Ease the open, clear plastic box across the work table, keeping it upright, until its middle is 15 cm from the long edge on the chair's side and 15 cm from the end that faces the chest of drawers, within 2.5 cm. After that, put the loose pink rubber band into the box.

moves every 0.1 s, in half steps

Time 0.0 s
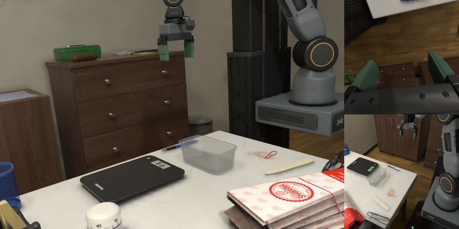C514 R503524521500600500420500440094e586457523

hold
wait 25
R505512482500512500486
R507524463500524500500
R509532451500530500500
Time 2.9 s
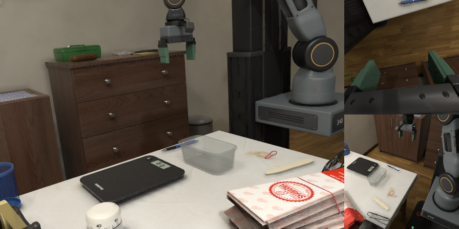C514 R504526517500600500415500447094e586457522

R509536446500534500500
R510538444500536500500
R512538443499536498500
R510538444498536501500
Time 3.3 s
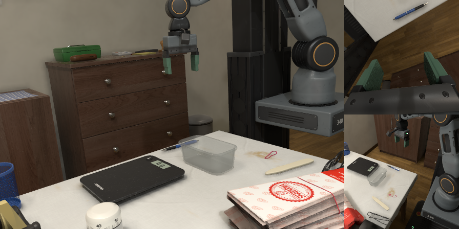C514 R506534506500600500404500471080e585458519

R510540444500536500500
R510538444500536500500
R510538444500536500500
R512538443500536500500
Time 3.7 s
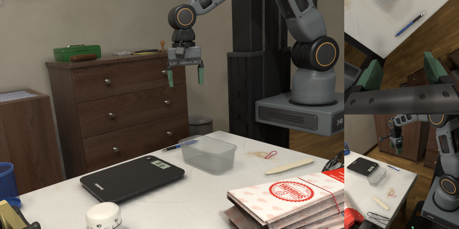C514 R508543493500600501400500498080e583459514

R510538444498536501500
R510538444498536501500
R510538444500536500500
R510536444500536500500
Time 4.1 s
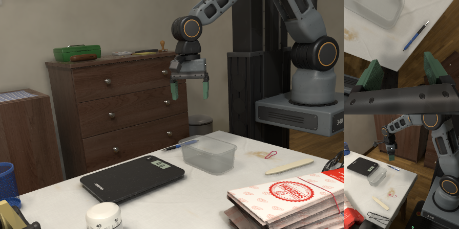C514 R511551481500600500403500525080e580462509

R510536444500536500500
R510538444500536500500
R510538444500536500500
R511538446498536501500
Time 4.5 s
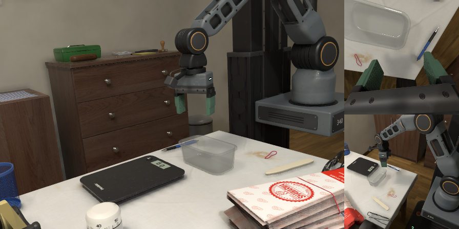C514 R513560468500600501414500551080e576466502

R511538446498536501500
R510538444500536500500
R510536444500534500500
R510532453499530498500
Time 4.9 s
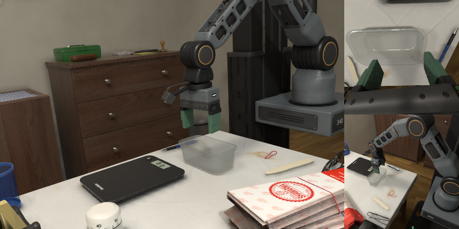C514 R515568456500600501430499572080e574471495

R508526463498524501500
R503516479498514501500
hold
hold
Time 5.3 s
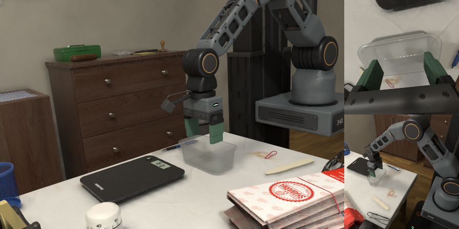C514 R516572451500600500439500579080e573473492

R501498502500500500500
hold
R500500500
hold
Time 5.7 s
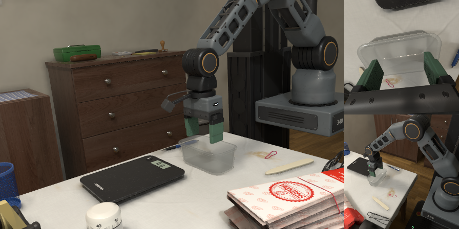C514 R516571451500600500439500579080e573473492

hold
hold
hold
hold
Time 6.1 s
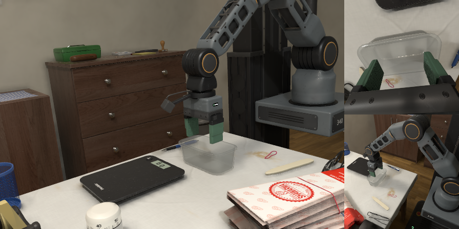C514 R516571451500600500439500579080e573473492

hold
hold
hold
hold
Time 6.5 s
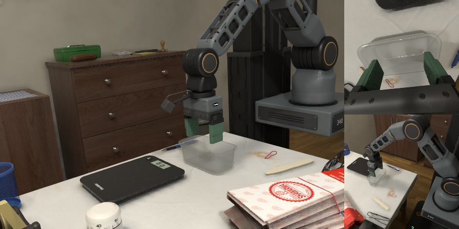C514 R516571451500600500439500579080e573473492

hold
hold
hold
hold
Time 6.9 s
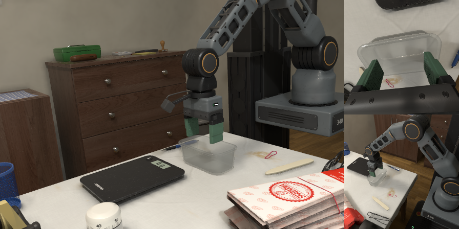C514 R516571451500600500439500579080e573473492

hold
hold
hold
hold
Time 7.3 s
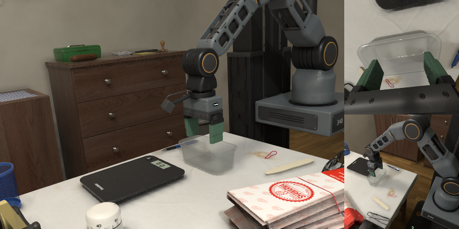C514 R516571451500600500439500579080e573473492

hold
hold
hold
hold
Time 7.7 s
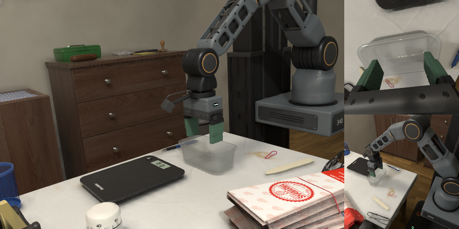C514 R516571451500600500439500579080e573473492

hold
hold
hold
hold
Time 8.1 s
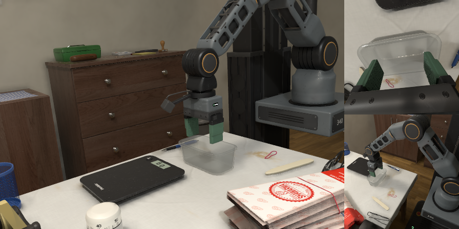C514 R516571451500600500439500579080e573473492

hold
R502518499
R504536498
R504546500
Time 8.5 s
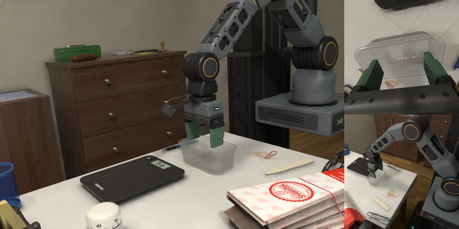C514 R517575451500600500439500579080e571475491

R505540506
R510526515
R515510526
R518502538
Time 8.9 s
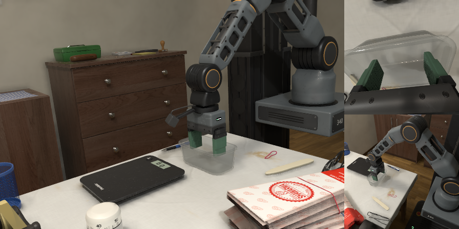C514 R518581454500600500439500579080e570476491

R522498545
R524498549
R526498549
R526500549
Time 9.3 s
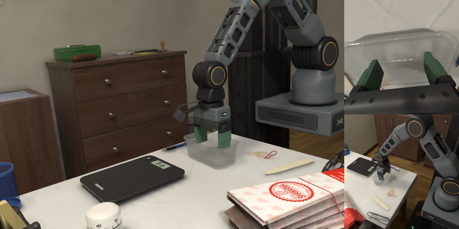C514 R524581464500600500439500579080e573470496

R525500552
R525500552
R525500550
R523500542
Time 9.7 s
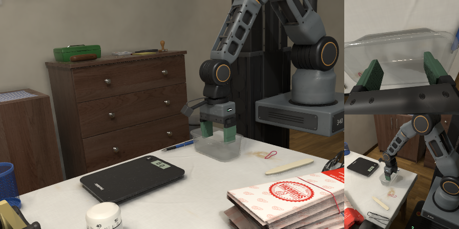C514 R529581476500600500439500579080e576466502

R518500533
R511500517
R503500505
hold
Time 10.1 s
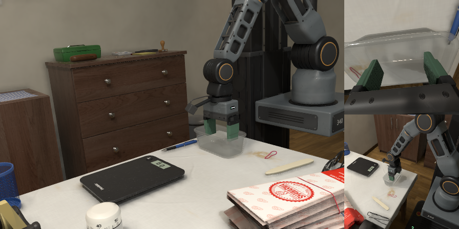C514 R531581480500600500439500579080e577464504

hold
hold
hold
hold
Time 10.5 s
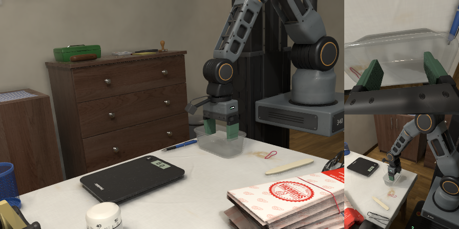C514 R531581480500600500439500579080e577465504

hold
hold
hold
hold
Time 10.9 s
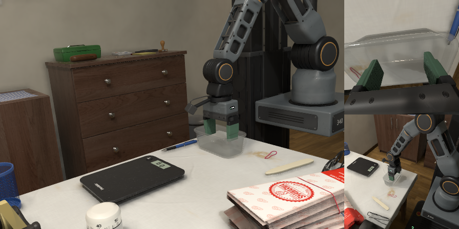C514 R531581480500600500439500579080e577465504

hold
hold
hold
hold
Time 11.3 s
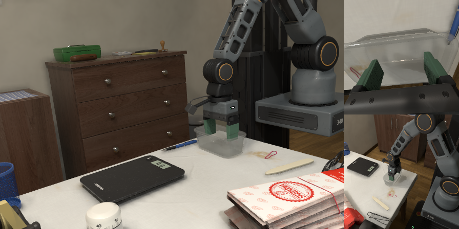C514 R531581480500600500439500579080e577465504

hold
hold
hold
hold
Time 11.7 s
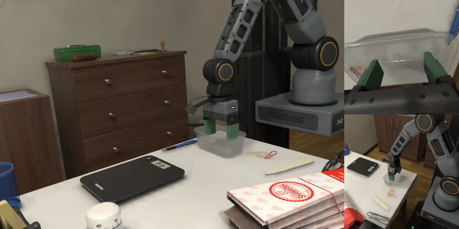C514 R531581480500600500439500579080e577465504

hold
hold
hold
hold
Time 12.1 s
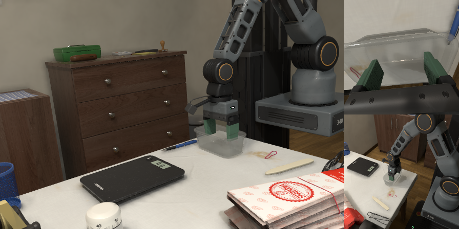C514 R531581480500600500439500579080e577465504

hold
hold
hold
hold
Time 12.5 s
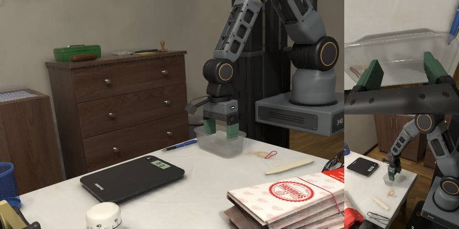C514 R531581480500600500439500579080e577465504

hold
hold
hold
hold
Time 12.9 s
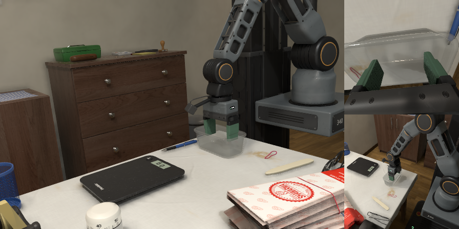C514 R531581480500600500439500579080e577465504

hold
hold
hold
R498476496
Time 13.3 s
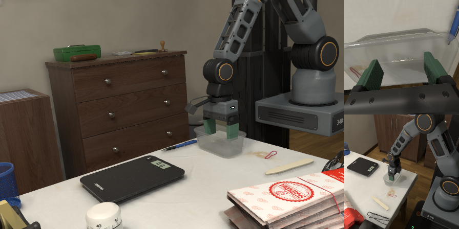C514 R531581480500600500439500579080e577465504

R500454491500500500464
R521452479500496500500
R547460464500492500500
R571478454500488500500
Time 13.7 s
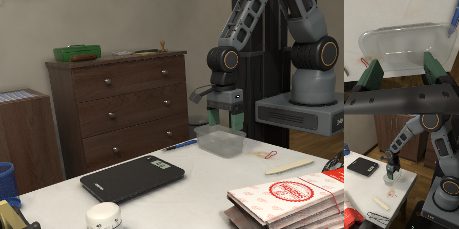C514 R536572475500600500437500578075e585460505

R587492451500484500500
R591500449499484498500
R589504450499484498500
R575528459500488500500
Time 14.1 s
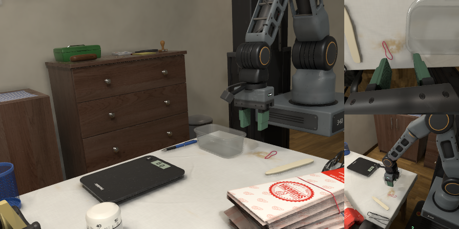C514 R555571465499600500428500570044e595457502

R558552467500492500500
R531558482499494498500
R511548495
R500526500
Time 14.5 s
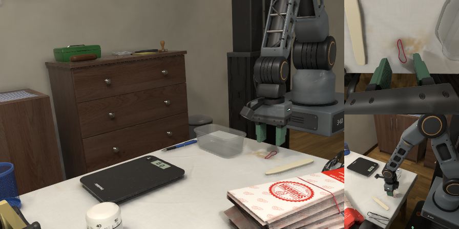C514 R563582460500600500425500566044e592460495

hold
R500502500
hold
hold
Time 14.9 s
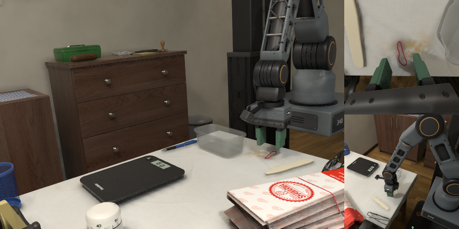C514 R563583460500600500425500566044e592461494

hold
hold
hold
hold
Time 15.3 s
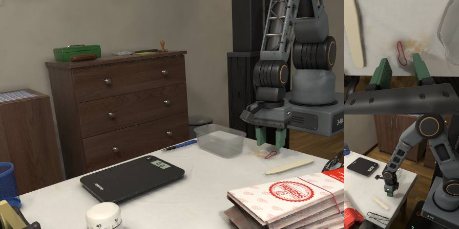C514 R563583460500600500425500566044e592461494

hold
hold
hold
hold
